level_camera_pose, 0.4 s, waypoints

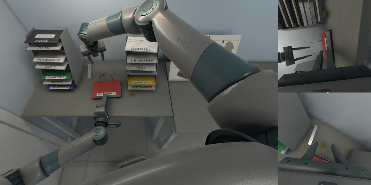R -271 572 641, -14 93 35, 93 -1 37, 61. L -205 666 415, -9 23 97, 2 97 -23, 15. Base. Camera 715, 0 83 56, 100 0 0
R432643410486593535593499537061 L449666354491523597502597477015 B500500500

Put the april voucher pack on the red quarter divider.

L449666353491523597502597477014
